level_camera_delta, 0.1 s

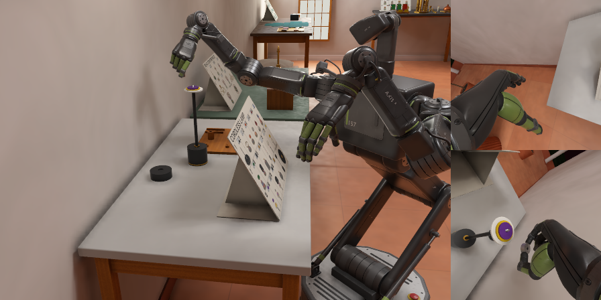R -178 373 1556, -39 92 1, -4 -1 -100, 9, tips 17 30 106, 18 63 107, 6 45 64, -10 43 57, -22 41 52. L 212 412 950, 0 100 0, 82 0 57, 96, tips 15 12 123, 21 -106 124, 4 -106 125, -13 -107 122, -28 -104 102. Base. Camera 708, -1 40 92, 100 3 0

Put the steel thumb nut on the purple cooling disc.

R527506479500495500491t500503498i501494498m500500500r500500499l501500500 L500500500 B500500500
